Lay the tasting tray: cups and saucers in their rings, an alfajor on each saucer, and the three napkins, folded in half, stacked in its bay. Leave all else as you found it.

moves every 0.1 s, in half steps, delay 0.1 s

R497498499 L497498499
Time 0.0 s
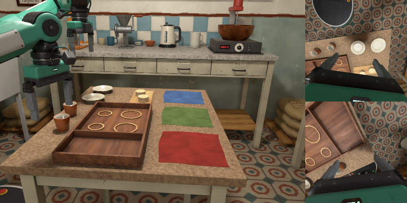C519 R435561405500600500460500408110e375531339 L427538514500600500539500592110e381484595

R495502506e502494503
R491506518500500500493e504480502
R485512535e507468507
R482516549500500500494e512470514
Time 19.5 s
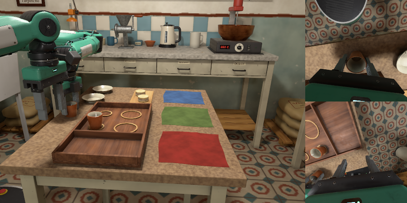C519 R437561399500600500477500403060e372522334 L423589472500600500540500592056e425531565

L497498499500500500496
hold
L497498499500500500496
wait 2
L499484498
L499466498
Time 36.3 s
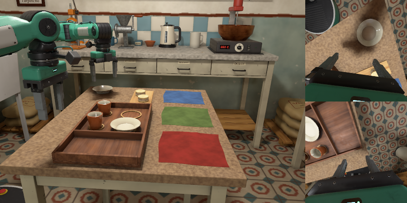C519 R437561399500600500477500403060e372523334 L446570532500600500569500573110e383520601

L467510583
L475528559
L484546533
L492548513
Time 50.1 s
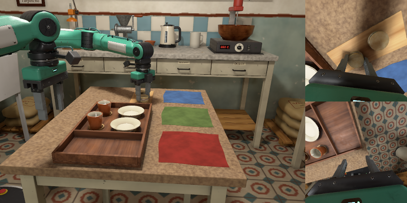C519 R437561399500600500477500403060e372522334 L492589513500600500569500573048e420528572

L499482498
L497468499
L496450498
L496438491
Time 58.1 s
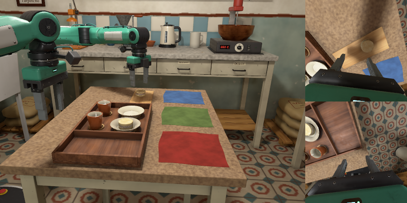C519 R437561399500600500477500403060e372522334 L488574523500600500569500573070e415524579

L502518559500500500505
L500526532
L499528513
L498524501502498499497e505500497
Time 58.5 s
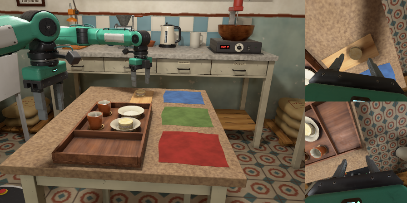C519 R437561399500600500477500403060e372522333 L489579534500600499569501573075e410524584

L499514498
L496504498
hold
hold
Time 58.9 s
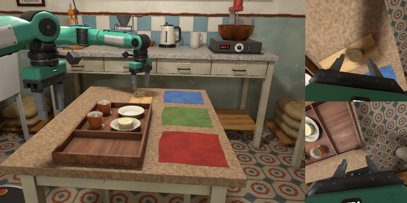C519 R437561399500600500477500403060e372522334 L489582534500600500568500573072e410524584

hold
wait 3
L496504498500500500503
L496512498500500500497
L496518498500502500497
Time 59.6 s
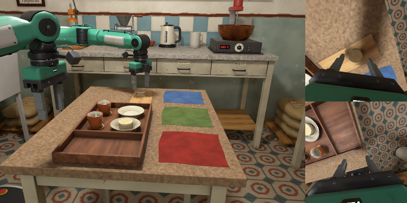C519 R437561399500600500477500403060e372522334 L489583534500600500568500573075e410524584

L497520499500500500497
L497518499500500500497
L496516498
L496510498500500500497
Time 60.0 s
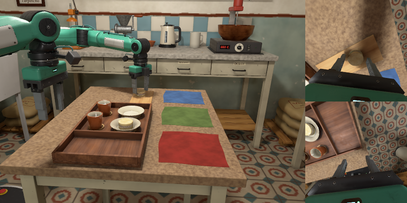C519 R437561399500600500477500403060e372522334 L489587534500600500568500573069e410526584

L496504498
L497500499
hold
hold
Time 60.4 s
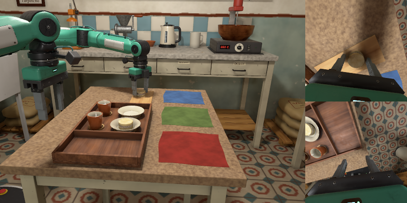C519 R437561399500600500477500403060e372522334 L488589533500600500568500573066e410526584

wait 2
L497498499502500499497
L497498499502500499496
L497496499500500500497
hold
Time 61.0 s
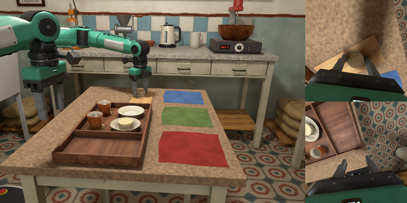C519 R437561399500600500477500403060e372522334 L488590534500600500568500573062e410526584

L499498498500500500497
L499498498
L497498499500500500497
L497496499
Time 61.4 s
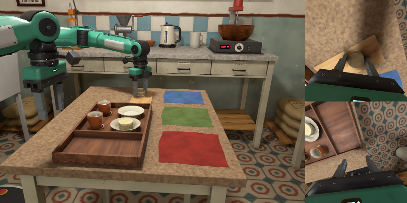C519 R437561399500600500477500403060e372522334 L489590533500600500568500573057e410526583

L497496499500500500497
hold
L497498499500500500497
hold
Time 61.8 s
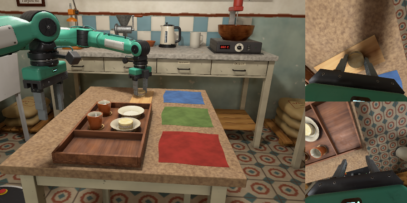C519 R437561399500600500477500403060e372522334 L488589534499600500568500573049e410526583

hold
L497498499500500500497
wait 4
L499484498
L499468498
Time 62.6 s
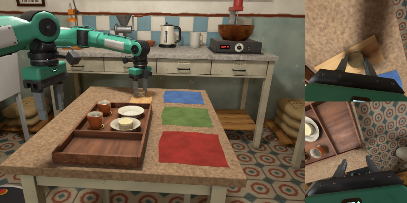C519 R437561399500600500477500403060e372522334 L488589534499600500568500573047e410526583

L499450496
L499438491
L494440470
L493452447
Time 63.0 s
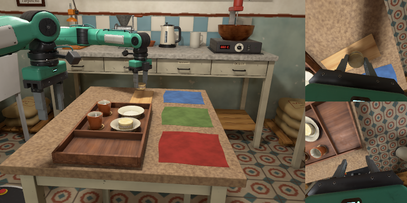C519 R437561399500600500477500403060e372522334 L489580533500600500568500573047e410524583

L490472429
L489488420e532496468
L490496419
L492494418
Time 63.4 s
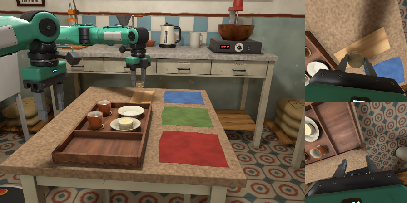C519 R437561399500600500477500403060e372523334 L487574517500600500568500573047e415523578

L490496419
L488498419
L488498419
L490496419
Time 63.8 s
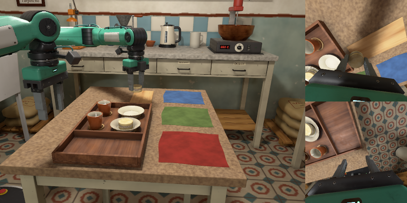C519 R437561399500600500477500403060e372523334 L485574499499600500568500573047e422524570

L490498419e532498451
L488500419
L488500419
L491502424
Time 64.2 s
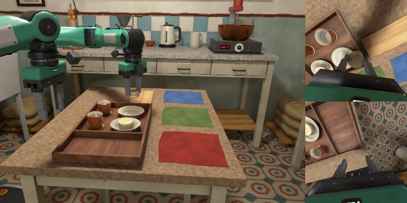C519 R437561399500600500477500403060e372522334 L483574482499600500568500573047e429524560

L493512437
L493524454499500498500
L495532475
L498532489
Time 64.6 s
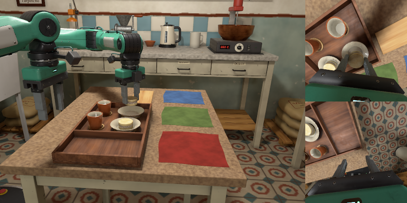C519 R437561399500600500477500403060e372522334 L482578470500600500569500573047e434526550

L499528498
L499524498
L497518499
L496512498
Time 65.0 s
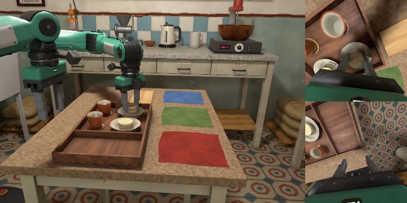C519 R437561399500600500477500403060e372522334 L482585469500600500568500573047e434529549

L497508499
L497504499
hold
L497498499
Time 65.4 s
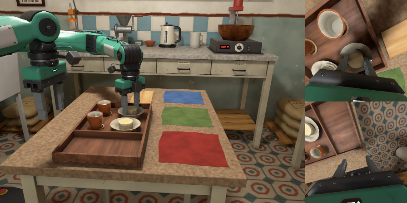C519 R437561399500600500477500403060e372522334 L482587469500600500568500573047e434530549

L497498499
hold
L497498499502500499510
hold
L497496499500500500500
hold
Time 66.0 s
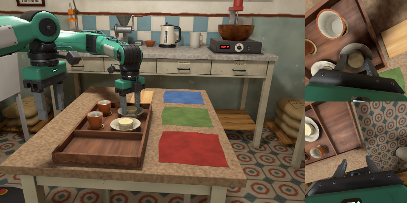C519 R437561399500600500477500403060e372522334 L482587469500600500568500573056e434530549

L497498499
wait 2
R494498499 L497488499e502490496
R489498498500500500503 L497476499
R482498498 L497460499
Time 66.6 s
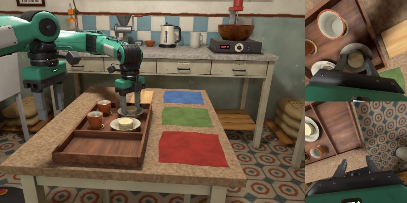C519 R437561399500600500477500403060e372522334 L482586469500600500568500573057e434529549

R477498499500500500496 L497448499
R476500500 L501438497500502500500
R471502500500500500497 L501440494500508500503
R466504497 L500456493500518500500
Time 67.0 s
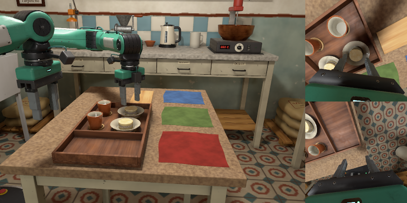C519 R433561399500600500477500403059e370522331 L482576469500600500569500573057e434526549

R463506496 L500476493500528500497
R463504499e487496485 L498488494502534499500
R464502501500500500497e486480483 L499488496502534499500e505492489
R464502501500500500507e486484483 L501488494500534500497e505488489
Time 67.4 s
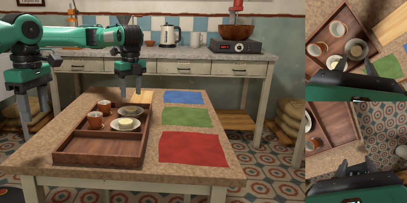C519 R426562399500600500477500403056e367523328 L483570468500600500581500558055e435524548

R464502498 L500486493500534500500
R463504496 L500490493500534500500
R463502496501500502497 L500488493500534500497
R462504497500500500507 L500488493500534500500
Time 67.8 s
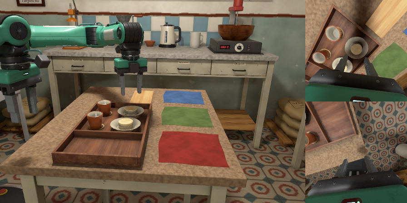C519 R418563398500600500477500403053e364521324 L483568467500600500594500535052e435522546

R463504499500500500500 L500488493500534500500
R464504501 L500488493500534500500
R464504501500500500497 L500488493500532500500
R463504499 L501488494500534500500
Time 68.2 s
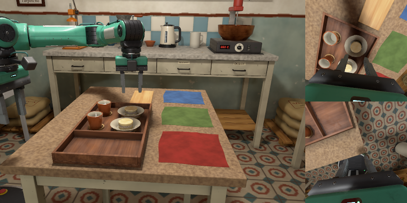C519 R411564398500600500477500403050e361522321 L484566465500600500599500510049e436521545

R463504499 L501488494499534498497
R464504498 L500488493499532498508
R466504499 L500488493502532499500e504490488
R468504500 L500490493502530499497
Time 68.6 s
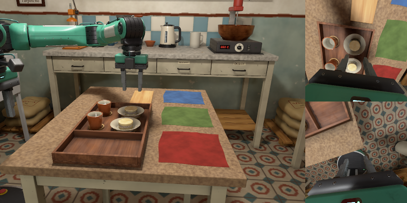C519 R403565398501600500477500403047e357523318 L484564464500600499599500485047e437521543

R473502499501500502497 L500490493500526500500
R477502499 L499494496500520500500
R483500500500500500500 L498492497500514500500
R486500500 L499494498500510500500
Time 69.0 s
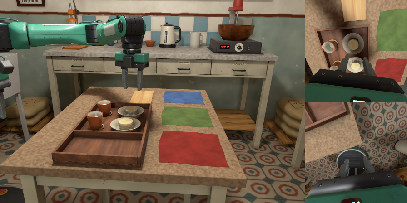C519 R398566398500600500477500403044e355523316 L485562463500600500594500466044e437519542

R490498500 L499496498500506500500
R494498499 L497498499
hold
hold
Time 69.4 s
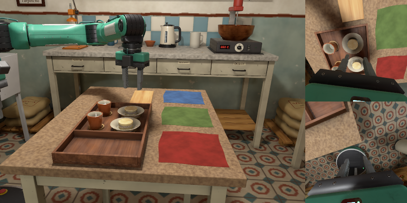C519 R396567398500600500477500403044e354523316 L485562462500600500592500461044e437519542

hold
B505503503
B512509509
B521516515
B529523521
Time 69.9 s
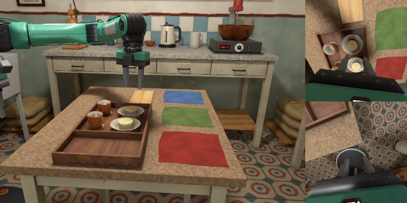C519 R398566399500600500478500402044e359523317 L487561465500600500593500462044e439519544

R502500503 B537528526
B542533530
B547537533
B550539536
